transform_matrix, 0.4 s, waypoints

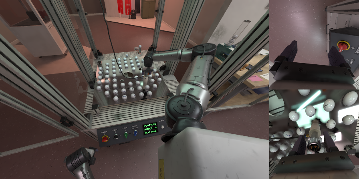R 180 -735 984, 5 -16 -99, -96 -28 -1, 54. L 446 -52 801, 0 0 -100, 0 -100 0, 94. Base. Head -80 50. Camera 173 -76 1519, 11 -63 -77, -98 -17 0
right matrix: 0.273 -0.961 0.053 0.180 -0.947 -0.278 -0.159 -0.735 0.168 -0.007 -0.986 0.984; gripper: 0.054
left matrix: 1.000 0.000 0.000 0.446 0.000 -1.000 0.000 -0.052 0.000 0.000 -1.000 0.801; gripper: 0.094
base: 0.000 0.000 0.000
head: -1.397 0.872

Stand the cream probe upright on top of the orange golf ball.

right matrix: 0.273 -0.960 0.055 0.179 -0.947 -0.279 -0.162 -0.734 0.171 -0.007 -0.985 0.984; gripper: 0.017
left matrix: 1.000 0.000 -0.001 0.446 0.000 -1.000 0.000 -0.052 -0.001 0.000 -1.000 0.801
base: 0.000 0.000 -0.001
head: -1.395 0.874
